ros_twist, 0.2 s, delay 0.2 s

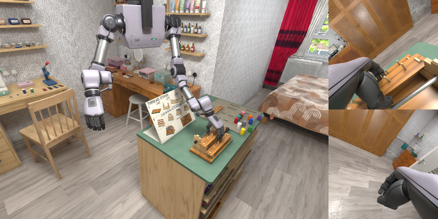R 530 -409 1057, 0 0 -100, 99 -14 0, 3, tips 15 37 125, 21 56 125, 5 55 125, -12 57 122, -30 57 109. L 604 230 832, 0 -1 -100, -95 -31 0, 49, tips 15 -15 124, 23 -79 126, 5 -79 125, -14 -78 122, -34 -75 109. Base. Camera 1220 -452 1510, -77 40 -49, 46 89 2

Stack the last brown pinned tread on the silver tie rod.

right_twist: {linear: {x: 0.000, y: 0.000, z: 0.000}, angular: {x: 0.00, y: 0.00, z: 0.00}}
right_gripper: {position: 0.004}
right_thumb: {thumb_x: 0.000, thumb_y: 0.000, thumb_z: 0.000}
right_index: {index_x: 0.000, index_y: 0.000, index_z: 0.000}
right_middle: {middle_x: 0.000, middle_y: 0.000, middle_z: 0.000}
right_ring: {ring_x: 0.000, ring_y: 0.000, ring_z: 0.000}
right_little: {little_x: 0.000, little_y: 0.000, little_z: 0.000}
left_twist: {linear: {x: 0.000, y: 0.000, z: 0.032}, angular: {x: 0.00, y: 0.00, z: 0.00}}
left_gripper: {position: 0.050}
left_thumb: {thumb_x: 0.000, thumb_y: 0.000, thumb_z: 0.000}
left_index: {index_x: 0.000, index_y: 0.000, index_z: 0.000}
left_middle: {middle_x: 0.000, middle_y: 0.000, middle_z: 0.000}
left_ring: {ring_x: 0.000, ring_y: 0.000, ring_z: 0.000}
left_little: {little_x: 0.000, little_y: 0.000, little_z: 0.000}
cmd_vel: {linear: {x: 0.000, y: 0.000}, angular: {z: 0.00}}
